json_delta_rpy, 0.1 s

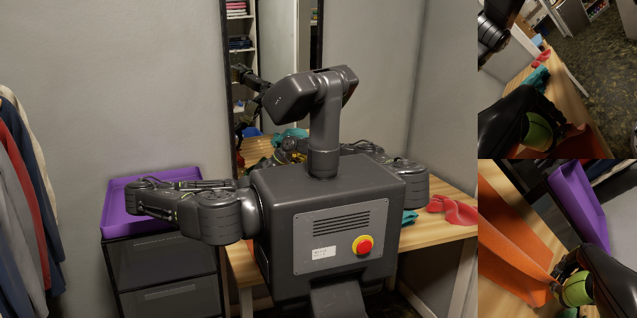R 629 -37 892, 30 0 -95, 2 100 1, 0, tips 16 42 122, 21 58 125, 4 56 124, -12 53 121, -27 56 109. L 278 -38 911, 0 -18 -98, -1 98 -18, 0, tips 15 -33 123, 21 -50 125, 2 -47 126, -13 -48 122, -28 -49 109. Base. Camera -609 303 1580, 90 -18 -40, -22 -97 -6

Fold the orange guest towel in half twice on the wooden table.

{"right": {"position": {"x": -1.0, "y": 8.1, "z": -4.2}, "rotation": {"roll": -0.5, "pitch": -0.2, "yaw": 0.1}, "grip": 0.00}, "left": {"position": {"x": -1.2, "y": 9.6, "z": -5.0}, "rotation": {"roll": -1.1, "pitch": 0.0, "yaw": 0.0}}}
